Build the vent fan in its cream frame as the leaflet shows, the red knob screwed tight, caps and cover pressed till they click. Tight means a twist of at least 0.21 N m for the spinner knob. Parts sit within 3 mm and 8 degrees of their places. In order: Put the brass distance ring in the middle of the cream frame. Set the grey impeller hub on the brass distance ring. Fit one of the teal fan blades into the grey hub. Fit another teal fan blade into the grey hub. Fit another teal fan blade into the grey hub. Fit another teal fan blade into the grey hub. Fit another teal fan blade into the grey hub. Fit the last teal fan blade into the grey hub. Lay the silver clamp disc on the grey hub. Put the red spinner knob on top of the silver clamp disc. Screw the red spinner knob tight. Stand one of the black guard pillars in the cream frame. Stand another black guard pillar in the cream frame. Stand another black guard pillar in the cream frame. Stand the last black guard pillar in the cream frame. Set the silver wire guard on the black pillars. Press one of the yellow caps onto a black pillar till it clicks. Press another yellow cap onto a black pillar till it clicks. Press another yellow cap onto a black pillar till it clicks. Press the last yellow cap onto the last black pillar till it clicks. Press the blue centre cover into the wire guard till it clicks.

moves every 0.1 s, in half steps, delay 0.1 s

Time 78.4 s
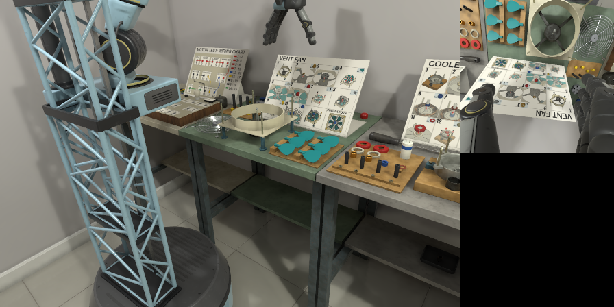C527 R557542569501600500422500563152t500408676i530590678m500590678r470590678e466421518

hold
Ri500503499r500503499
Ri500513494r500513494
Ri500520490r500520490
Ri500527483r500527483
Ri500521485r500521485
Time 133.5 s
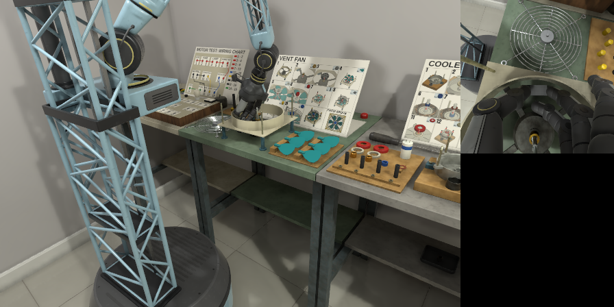C527 R507614561465589529557495582027t500477675i530599674m500527681r470500672e497443525

R498498499t500493502r500502500
Rt500489503
Rt500486503m500485496
hold
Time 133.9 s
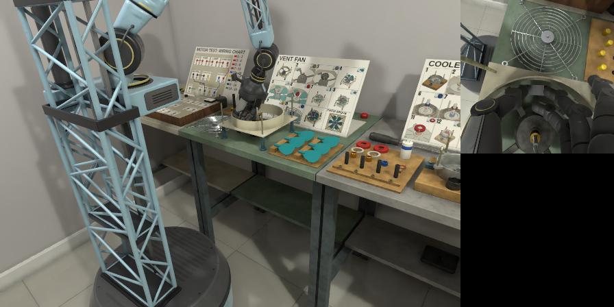C527 R506613561465589529557496582028t500469677i530599674m500520679r470501672e496442525

Rt500501500m500491497
Rt500493500i500507497m500508500
Rt500492499i500509496m500507499
R500502500t500490499i500508496
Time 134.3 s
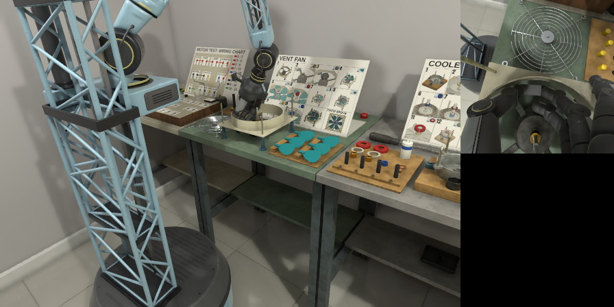C527 R506613561465589529557496582034t500461678i530604672m500520678r470502672e496442525

Rt500493499i500504497m500509500
Rt500494500m500510501
Rt500496502i500501499
Rt500498503m500503501
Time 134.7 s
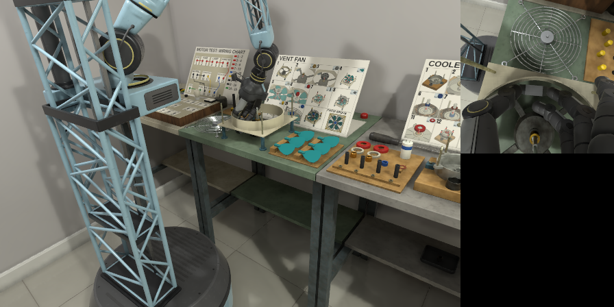C527 R506613561465589529557496582047t500459676i530609669m500530678r470502672e496443525

Rt500500503
Rt500501503
Rt500502501
Rt500501499
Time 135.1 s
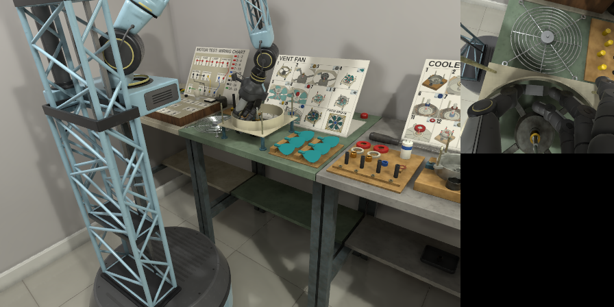C527 R506613561464589529557496582047t500461679i530610668m500532679r470502672e496443525

Rt500500497
Rt500498496
Rt500496497i500508494m500501499
Rt500498501i500509494
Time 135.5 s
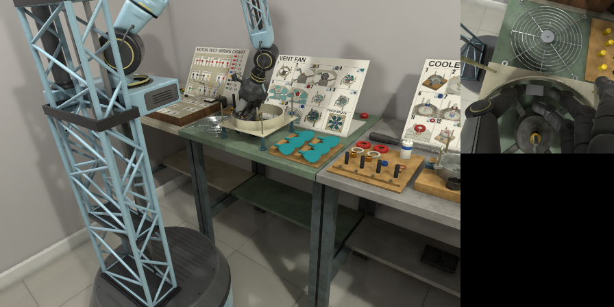C527 R506614561465589529557496582046t500462676i530610668m500532679r470502672e496443525

Rt500499503
Rt500501504i500504497
Rt500502504i500505496
Rt500500504i500506495
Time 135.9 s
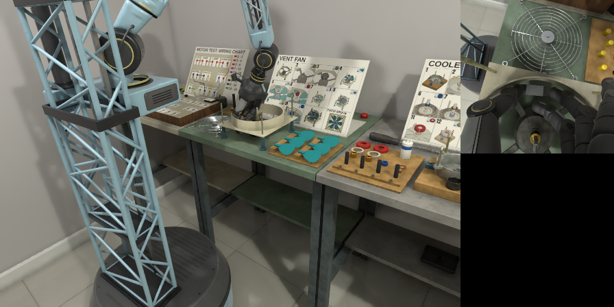C527 R506613561465589529556496582047t500462679i530617663m500532678r470502672e496443525

Rt500498503i500507494
Rt500496500i500506494
Rt500494497
Rt500492496
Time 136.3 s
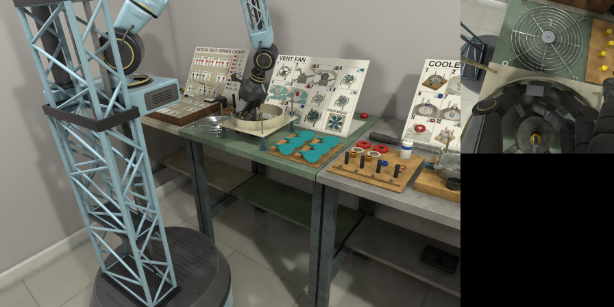C527 R506614561465589529556496583047t500462681i530618662m500532678r470502672e496443525

Rt500492496
Rt500492496i500503498
Rt500492497i500500501
hold
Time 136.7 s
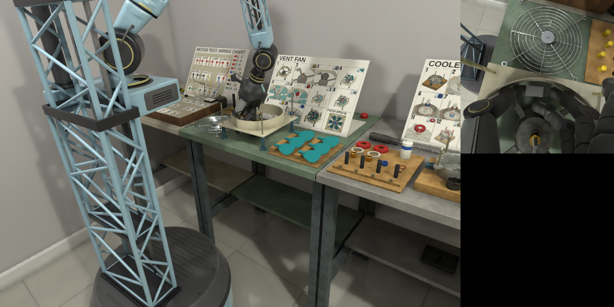C527 R506614561465589529556495583049t500460676i530618662m500532678r470502672e496443525

R502502497498500503500t500502504i500501499
R498504495t500507505i500502498
R497506496500498504500t500507504i500504497
R497508498502498505500i500505496
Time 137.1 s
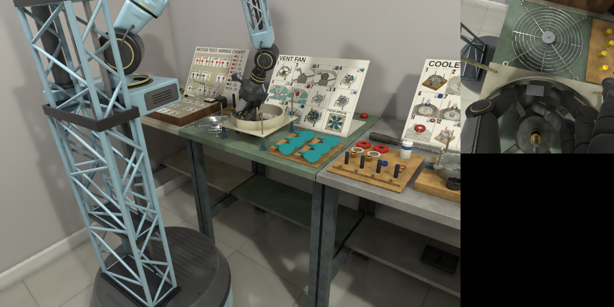C527 R506614560463589528556497583045t500463678i530618662m500532678r470502672e497443525

R497508498502498505500i500504497
R497504498500498504500
R497502498i500502498
R498502499
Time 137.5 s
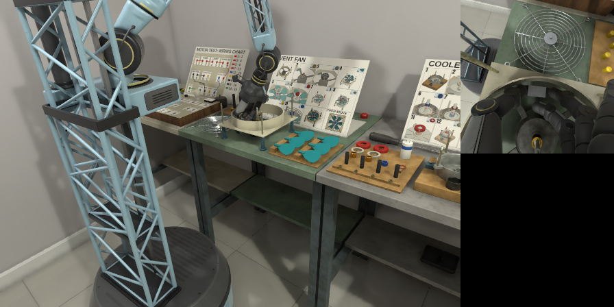C527 R505615560460587528555498584041t500467679i530623658m500532678r470502672e499445526

hold
hold
Rt500504497i500467517m500497500r500524506
Ri500464517m500496500
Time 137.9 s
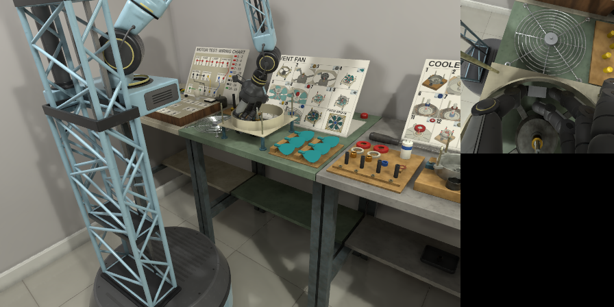C527 R505615560460587528555498584041t500468679i530619662m500532678r470503673e499445526

R500502500i500466512m500496500
Ri500483502m500501500
Ri500489500m500501500
Ri500491500
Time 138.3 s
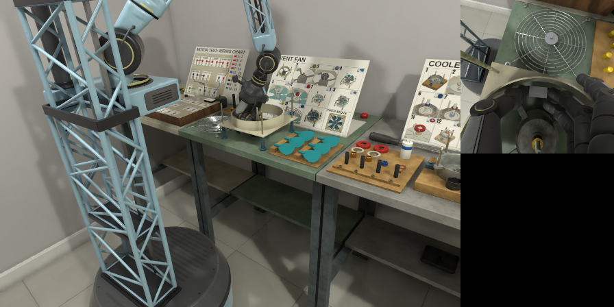C527 R505615560460587528555498584036t500471676i530579678m500531678r470524678e499445526

Ri500490500
Ri500489500
Ri500489500
Ri500500501r500499500
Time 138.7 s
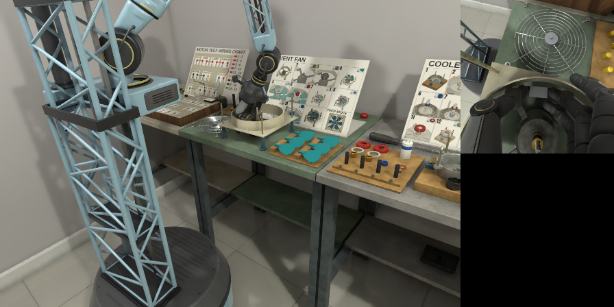C527 R505615560460587528555498584037t500471676i530566678m500531678r470524678e499445526

Rt500506498i500501500m500497499r500497499
Ri500499501r500495500
Ri500509498
Ri500510498
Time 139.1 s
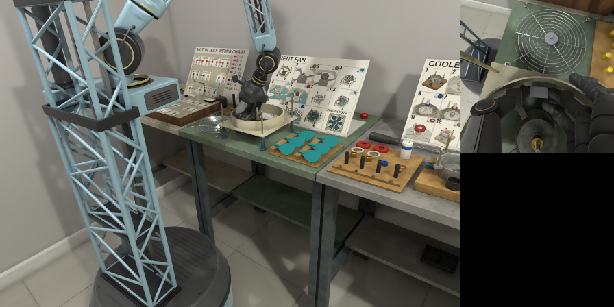C527 R505615560460587528555498584034t500473675i530566678m500531678r470521678e499445526

Ri500510498
Rt500503500i500509498
Ri500506499
hold
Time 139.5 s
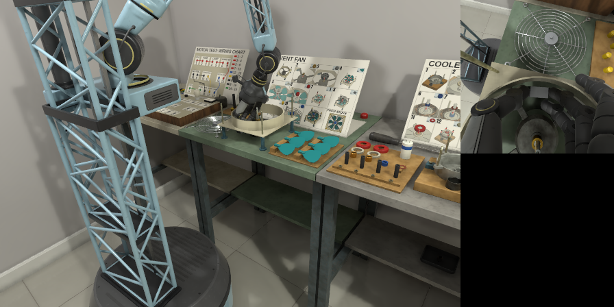C527 R505615560460587528555498584034t500474675i530579676m500532678r470519678e499445526

Ri500503500
hold
hold
R500498500
R500496500
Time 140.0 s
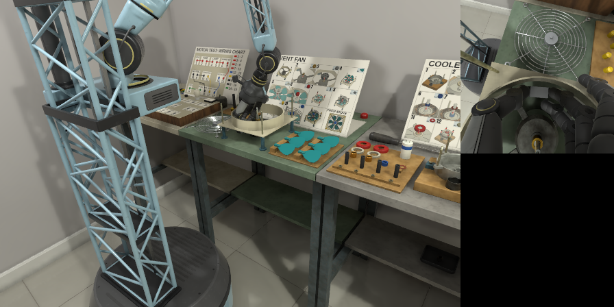C527 R505615560460587528555498584034t500474676i530583676m500532678r470519678e499445526

R502494501
R502494501i500503500
hold
Ri500503500
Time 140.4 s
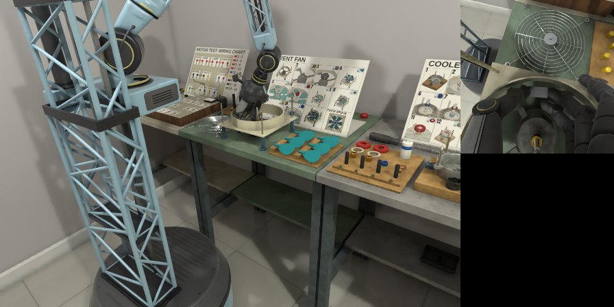C527 R505614560460587528555498584031t500475675i530585676m500530677r470519678e498445526

Ri500503500
Ri500503500
Ri500503500
R505498503i500504499
R508496507i500504499
R506484506i500504499
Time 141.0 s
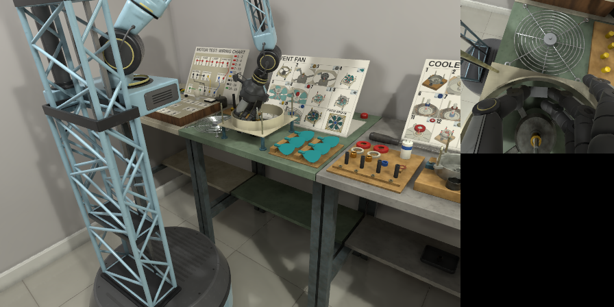C527 R506614560460587528555498584030t500475675i530591675m500529677r470519678e498445526

R503468499i500503499
R501448494i500503499
R501438494i500503499
R501438494i500503499
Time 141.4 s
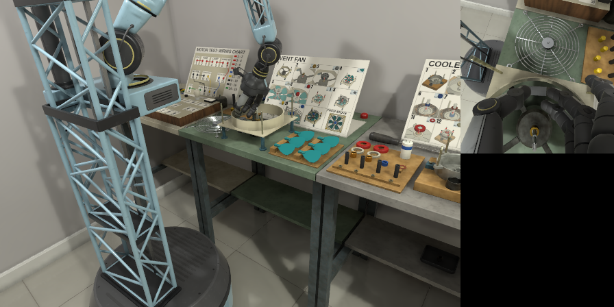C527 R507606560460587528555498584029t500476675i530595674m500529677r470519678e494440526

R501446494i500503499
R500468496
R501488498i500503499
hold
